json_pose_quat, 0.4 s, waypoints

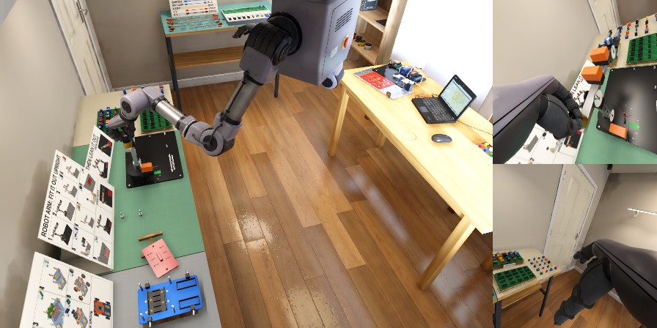R 473 -278 1247, 43 27 -86, 90 -22 38, 96, tips 15 -12 123, 26 105 124, 5 106 125, -16 106 122, -40 102 103. L 547 418 1106, -1 0 -100, -99 -11 1, 8, tips 13 -34 123, 20 -44 118, 5 -70 126, -12 -59 122, -31 -60 110. Base. Camera -427 1020 1947, 41 -60 -69, -83 -56 0
{"right": {"position": [0.473, -0.278, 1.247], "rotation": [0.039, 0.737, 0.622, 0.260], "gripper": 0.096, "thumb": [0.015, -0.012, 0.123], "index": [0.026, 0.105, 0.124], "middle": [0.005, 0.106, 0.125], "ring": [-0.016, 0.106, 0.122], "little": [-0.040, 0.102, 0.103]}, "left": {"position": [0.547, 0.418, 1.106], "rotation": [0.004, 0.744, -0.669, -0.002], "gripper": 0.008, "thumb": [0.013, -0.034, 0.123], "index": [0.020, -0.044, 0.118], "middle": [0.005, -0.070, 0.126], "ring": [-0.012, -0.059, 0.122], "little": [-0.031, -0.060, 0.110]}, "base": [0.000, 0.000, 0.000]}

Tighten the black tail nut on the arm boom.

{"right": {"position": [0.473, -0.277, 1.246]}, "left": {"position": [0.548, 0.421, 1.107], "rotation": [0.002, 0.744, -0.668, -0.004], "gripper": 0.036, "thumb": [0.015, -0.023, 0.124], "index": [0.023, -0.075, 0.125], "middle": [0.005, -0.077, 0.126], "ring": [-0.013, -0.072, 0.122], "little": [-0.034, -0.072, 0.110]}}
